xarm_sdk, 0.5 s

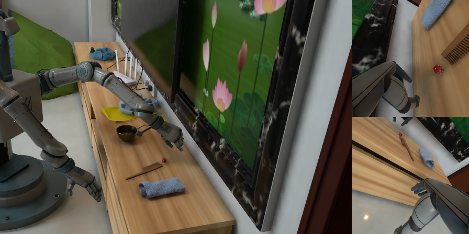R 576 -165 330, 0 0 -100, 93 36 0, 93, tips 15 -10 122, 21 103 119, 4 105 123, -13 105 119, -28 101 98. L 788 218 411, 17 49 -85, -97 23 -7, 19, tips 15 -21 122, 15 -74 123, 6 -36 87, -8 -31 78, -18 -32 70. Camera 1298 -1118 1256, -33 84 -44, 91 40 8
right.set_servo_cartesian([575.9, -165.3, 330.2, 180.0, 0.0, 111.1])
right.set_gripper_position(850)
right.move_thumb(14.8, -9.7, 122.0)
right.move_index(21.3, 103.4, 119.1)
right.move_middle(3.9, 105.1, 122.9)
right.move_ring(-12.6, 105.4, 119.5)
right.move_little(-28.4, 101.5, 98.4)
left.set_servo_cartesian([788.2, 218.1, 411.1, -175.5, 31.3, -100.8])
left.set_gripper_position(175)
left.move_thumb(15.3, -20.8, 121.8)
left.move_index(14.9, -73.8, 123.2)
left.move_middle(5.8, -36.2, 86.8)
left.move_ring(-8.5, -31.3, 78.2)
left.move_little(-18.1, -32.1, 70.4)

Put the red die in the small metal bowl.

right.set_servo_cartesian([575.9, -165.2, 330.1, 180.0, 0.0, 111.1])
left.set_servo_cartesian([774.1, 191.0, 415.6, -176.6, 22.6, -105.1])
left.set_gripper_position(180)
left.move_thumb(15.3, -20.7, 121.8)
left.move_index(14.8, -73.6, 123.1)
left.move_middle(5.7, -36.2, 86.9)
left.move_ring(-8.6, -30.5, 78.1)
left.move_little(-17.4, -32.3, 70.7)
